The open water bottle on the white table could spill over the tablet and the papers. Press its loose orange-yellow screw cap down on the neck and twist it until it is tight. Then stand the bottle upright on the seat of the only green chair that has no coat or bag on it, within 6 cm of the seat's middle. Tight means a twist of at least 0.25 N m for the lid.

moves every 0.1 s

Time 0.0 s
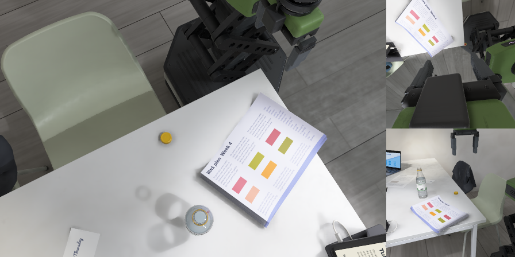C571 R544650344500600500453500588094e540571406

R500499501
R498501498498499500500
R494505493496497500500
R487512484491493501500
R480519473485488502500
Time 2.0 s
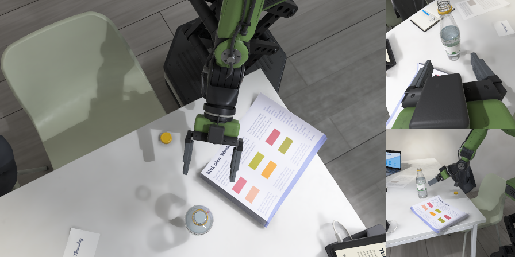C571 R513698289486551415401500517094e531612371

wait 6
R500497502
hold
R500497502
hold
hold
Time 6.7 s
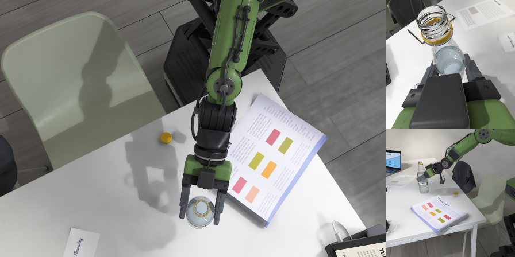C571 R508698266485552416402500518062e528628367

hold
R501496506
R501496512
R502496521e506484502
R503498529500501500500e507479504
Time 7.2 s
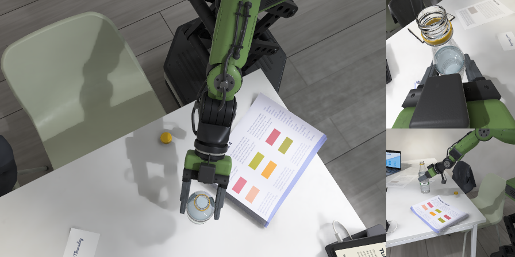C571 R508697270485552416402500518062e528624368

R505497538
R505497545
R505498549500501500500
R505499550
R506499550500501500500
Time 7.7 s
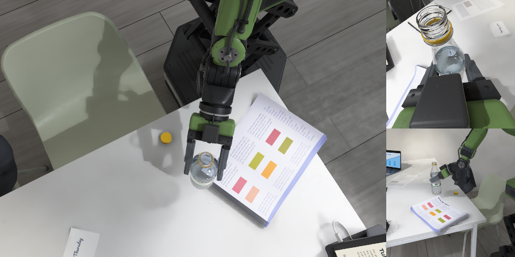C571 R510697292484552416402500519062e530610372

R506499551
R506498551500501500500
R505499551
R505501548500501500500
R505505544
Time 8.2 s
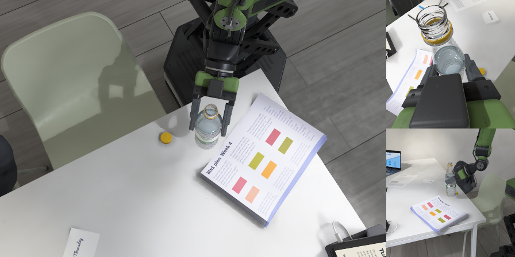C571 R513697317482552416402500521062e530603375

R504510538
R503514532500501500500
R502516524
R502516516e492520492
R501513510e487517495
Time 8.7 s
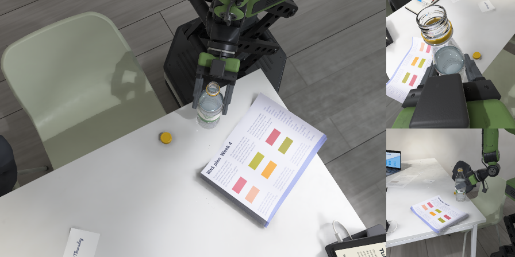C571 R515705331481552417402500522062e527610372

R500508506e488512498
R501505504e489508500
Re492505500
hold
R500499501
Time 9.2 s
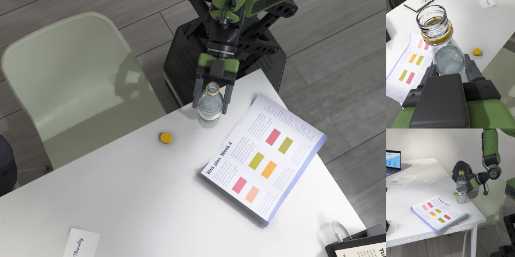C571 R515708332481552416402500522062e523613372

hold
hold
R500499501500500500532
R500498502
hold
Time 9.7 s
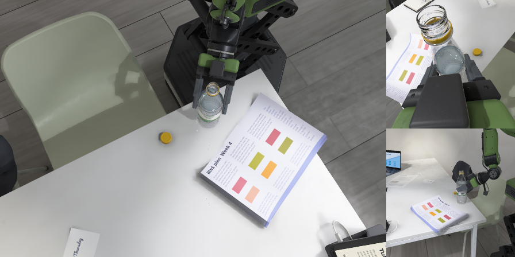C571 R515708332481552417402500522062e523613372

hold
R500498501
Re495501501
hold
hold
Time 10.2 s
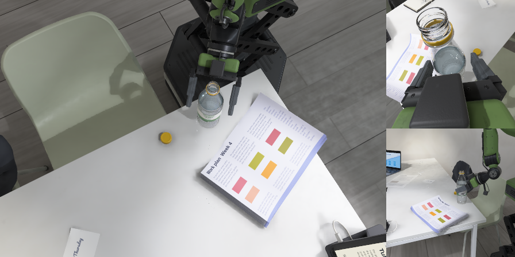C571 R515708332481552417402500522094e522613372

hold
R501494505502498503500
R501488509506495507500
R501479514512491512500
R500473517517487517500
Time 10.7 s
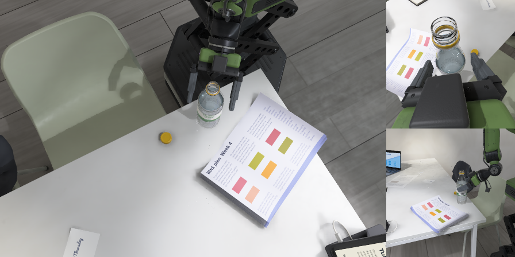C571 R515704335482557420402490515094e524605375

R498470519520482520500
R496470518523479521500
R492473515524476520500
R490477511524475519500e503464536
R487483505523473517500e501477527
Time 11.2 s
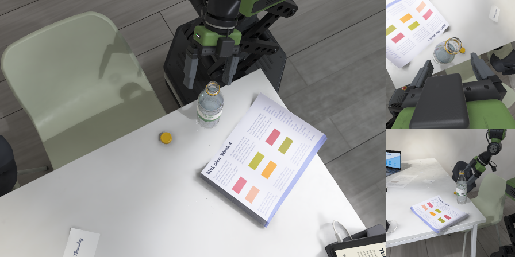C571 R513690343484579440414459468094e525581394

R485488501523471515500e499487517
R482493498522470513500e495497507
R480497495521469511460e493504497
R480503492520468509460
R480508489519466507460
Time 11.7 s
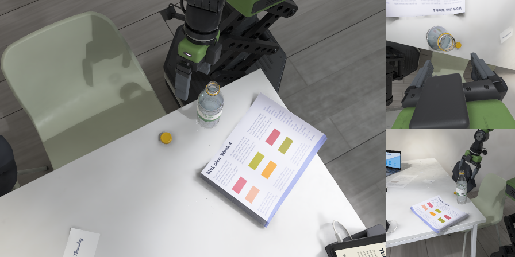C571 R504688341490594467456467417094e522580396

R479513487517465506500
R478517485515465504500
R480523483514464503472
R481528481512463502500
R484534480510462501500
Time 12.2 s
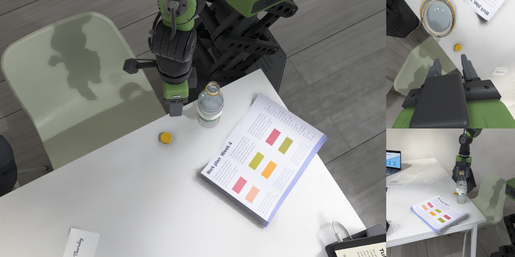C571 R493699332497600491518491402051e516598382

R486538480507463500500
R490539482505465500500
R492537484503469500500
R496528489501476500500
R498519493500485500500
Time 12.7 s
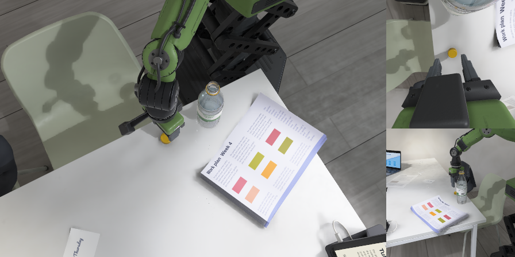C571 R488718323500600501569500427051e511624372

R500508497499493500500
hold
hold
hold
hold
hold
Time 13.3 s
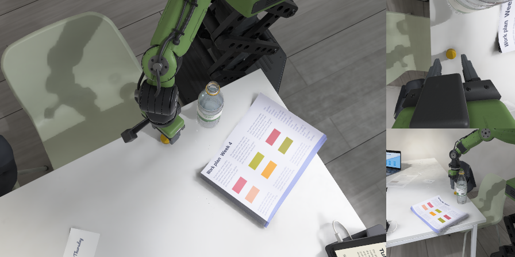C571 R487720322500600500573500432051e511627372

hold
R500502500
R500507500
R500513500
R499518500
R499520500
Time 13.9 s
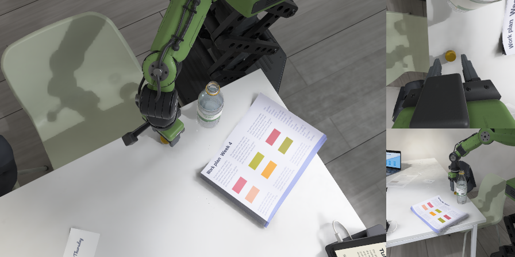C571 R487726322500600500573500432051e510632371

R500519500
R500513500
R500507501
R500502501
hold
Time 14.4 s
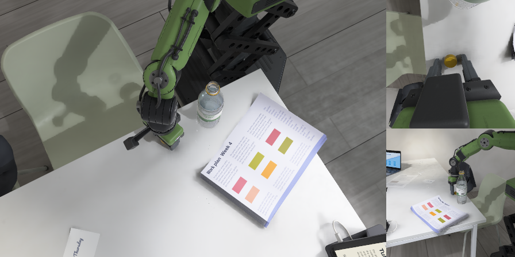C571 R487732321500600500573500432051e509638371

hold
R501499502500500500460
R501499502500500500460
R501499501500500500460
hold
R500499501500500500460
R500498502500500500468
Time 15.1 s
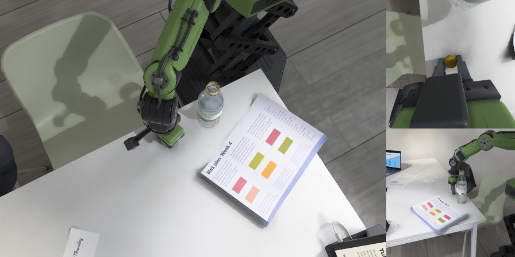C571 R487732321500600500573500432031e509639371

hold
hold
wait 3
R503493502
R505485502
R509471502
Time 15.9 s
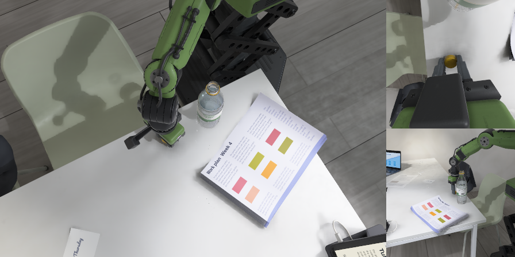C571 R488730321500600500573500432031e510635371

R513460504
R515450504
R517445504500500500500
R517442504
R517442506
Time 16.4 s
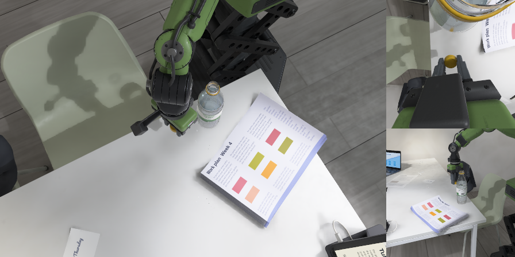C571 R495706322500600499573500432031e517613374

R517442508
R519444509
R523448513501499500500
R527454518
R529465523
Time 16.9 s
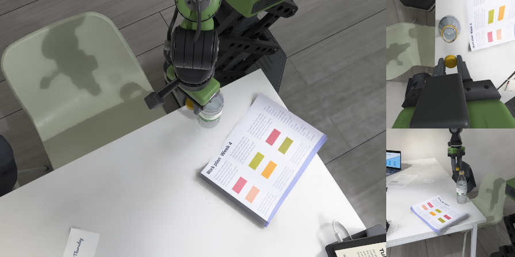C571 R506680328500600500573500432031e526593383

R529476524
R523487520
R515494515
R507499508e501494505
hold
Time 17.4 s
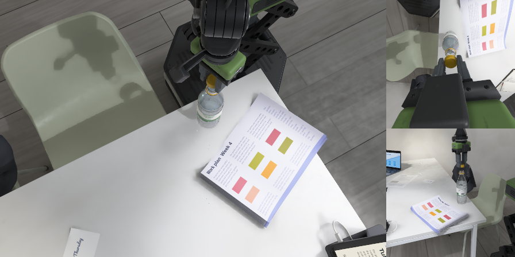C571 R516674336500600500573500432031e533583390

hold
hold
R501498502
hold
hold
hold
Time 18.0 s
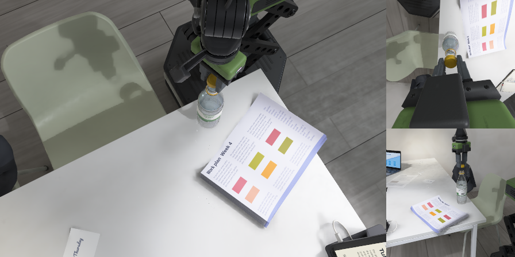C571 R516673336500600500573500432031e532583390

R501501501
R501504501
R501508502
R501510503499499500500
R500511502
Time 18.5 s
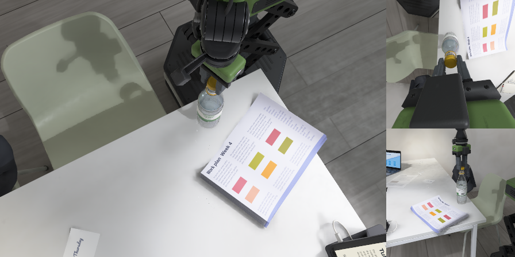C571 R516677336500600500574500433031e532584389

R500510502
R500508501
R501507501
R501505501
R501503502
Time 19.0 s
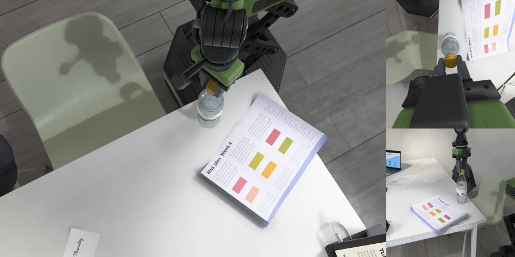C571 R516681336500600500574500433031e532586387

hold
hold
hold
R501504501500510500500
R501504501500521500500
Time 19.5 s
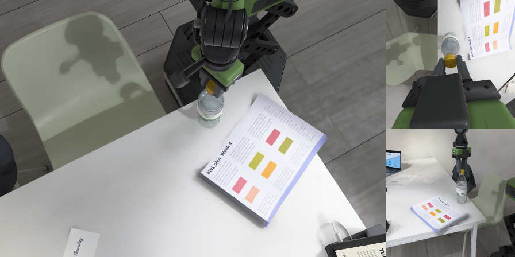C571 R516681336500600500568500427031e532586387

R500504502500533500500
R500505502499543500500
R501505502499551500500
R501506502500555500500
R501506502500556500500
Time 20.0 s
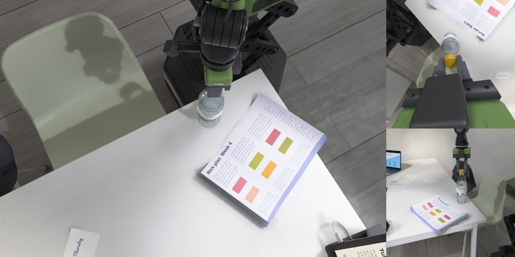C571 R516681336500600500493500400031e529585388

R501506502500557500500
R501507502500557500500
R501507502500557500500
R501508502500557500500
R502509502500557500500
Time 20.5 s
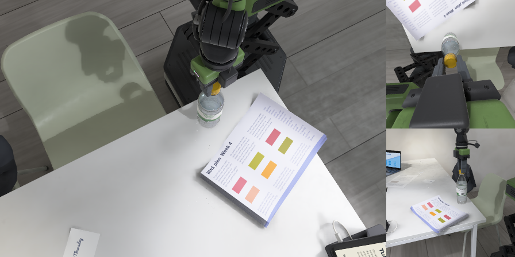C571 R516681336500600500412500452031e526585389

R502509502500557500500
R501510502501557500500
R501511502501557500500
R501511502501557500500
R502512501501557500500
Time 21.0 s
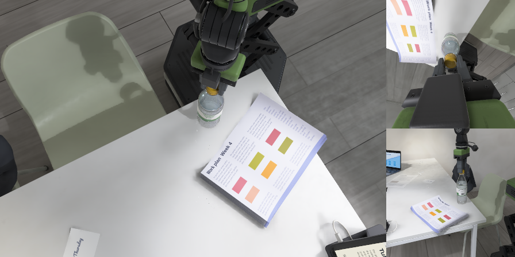C571 R516681336500600500412500548031e522586389

R501512501501557500500
R501513501501557500500
R501514501501557499500
R501514501501556499500
R501515501501557499500
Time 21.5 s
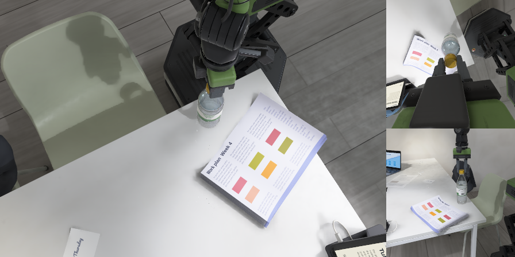C571 R516682336500600499492501600031e518588389

R501515501501557499500
R501515501501557499500
R501515501501556499500
R500515501500556499500
R499515502501554499500
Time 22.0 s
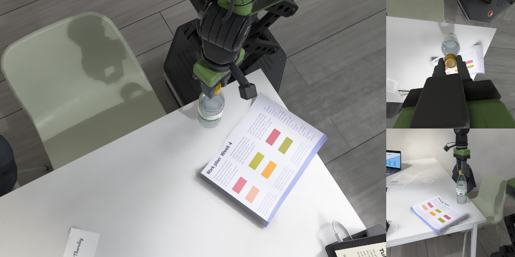C571 R516682336500600499572501569031e514590389

R499515502501551499500
R500500499500490500500
hold
hold
hold
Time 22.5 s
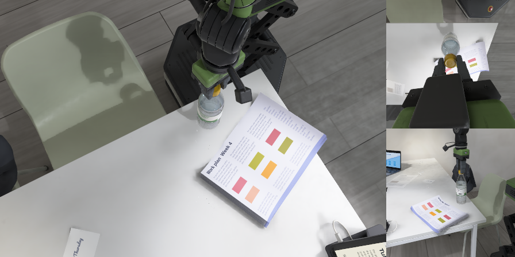C571 R516682335499600499579501562031e514590389

hold
R501503502
R501507502
R501510502501504499500
R500512502501509499500
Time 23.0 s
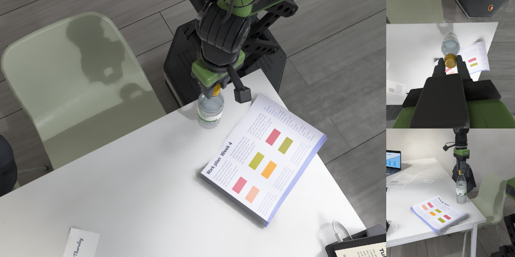C571 R516682335500600499580501560031e514590389

R500513502501517499500
R500514502501524499500
R500515502501529499500
R500515502501530499500
R499515502501527499500
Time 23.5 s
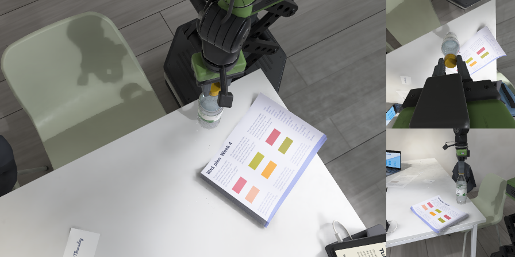C571 R516682335500600499598501522031e513591388

R499515502501522499500
R499515502501514500500
hold
hold
R500509503
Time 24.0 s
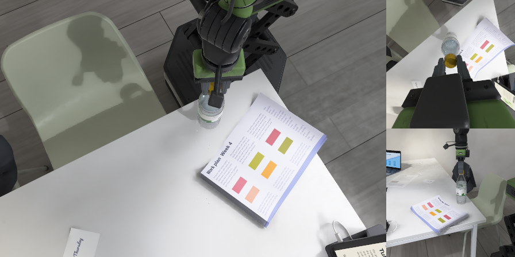C571 R516682335499600499600501507031e512592388

R501503503501502499528
R501501503
R501500503
hold
hold
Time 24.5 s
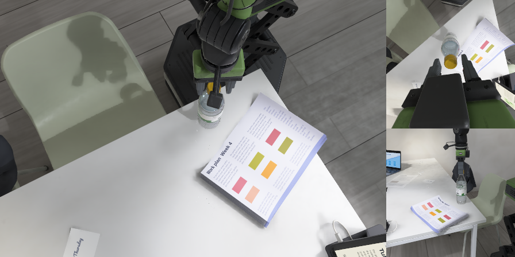C571 R516682336500600500600500506058e512591389

hold
hold
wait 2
R500498501499494500500
R500499501499487501500
R500499501499476502500
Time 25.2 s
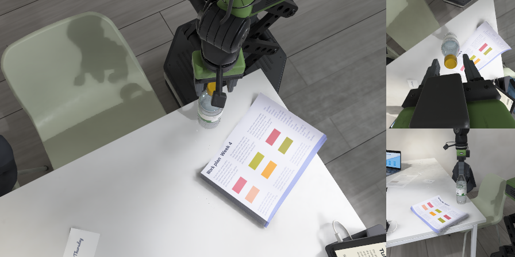C571 R516682336499600499598501518059e512591389

R501499501498466503500
R501499501497458504500
R500500501497455505500
R500500501498454507500
R500500501498454508500
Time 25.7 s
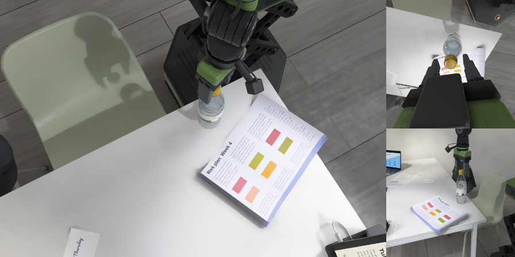C571 R516682335493599493559510580059e516587391

R500499501497454509500
R499500501498454510500
R499500501498454512500
R500500500499455514500
R500499500499456516500
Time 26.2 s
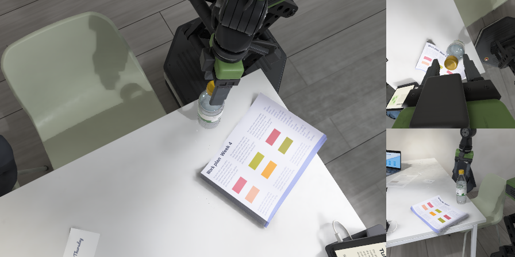C571 R516683335483597480479516596059e521583393

R500500500500457517500
R499500501501459517500
R499499500501464516500
R499499501501473513500
R500499501500482508460
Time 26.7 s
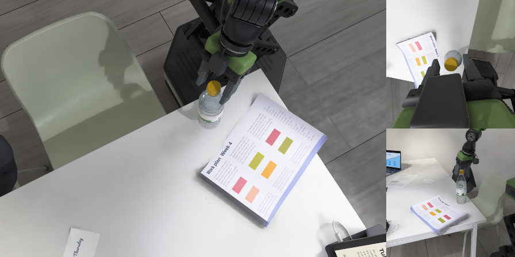C571 R515683335474591468425502566059e526581394

R501499501500492504460
R500499501500498501460
hold
R500499501500500500500
R500499501500500500460
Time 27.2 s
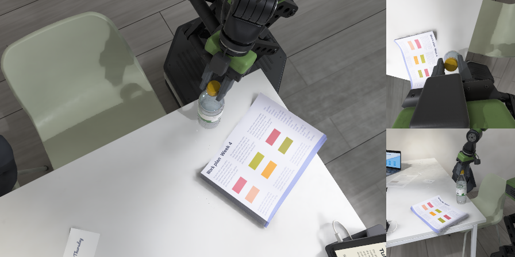C571 R515684334474591467422500562034e526581394

R501499501500500500466
hold
hold
hold
hold
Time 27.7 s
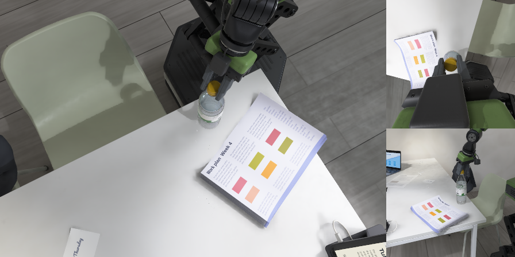C571 R515684334474591467422500562030e526581394

hold
hold
hold
R500496501
R499492502
R496484502
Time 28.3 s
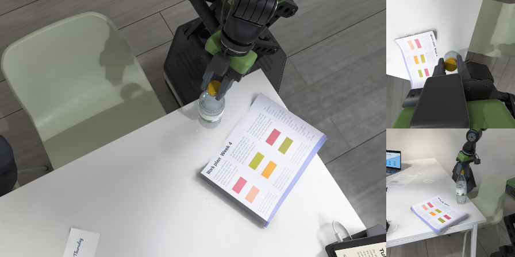C571 R515683334474591468422500562030e526580394

R493479502
R493479502
R495484502
R498491502
hold
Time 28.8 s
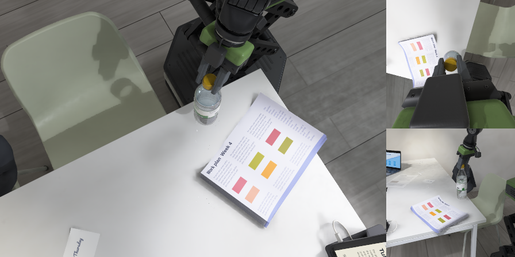C571 R513676335474591467422500562030e526577399

hold
hold
R494498502
R485498503
R470498505499502500500
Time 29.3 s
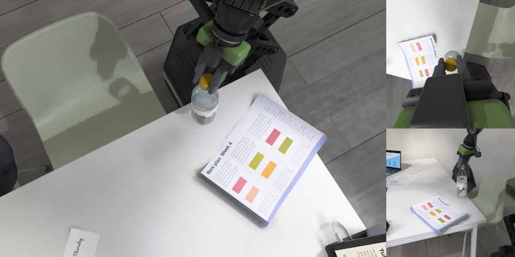C571 R510676335474591468422500562030e525577399

R459499507
R447499508499502500500
R440499509499503500500
R436499509499503500500
R436500510499503500500
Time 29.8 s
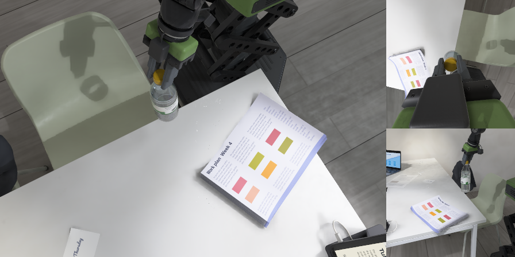C571 R483677338473591468425501566030e512579402

R437502510499503500500
R441506509499503500500
R448516508499503500500
R455527507
R464540506498502501500
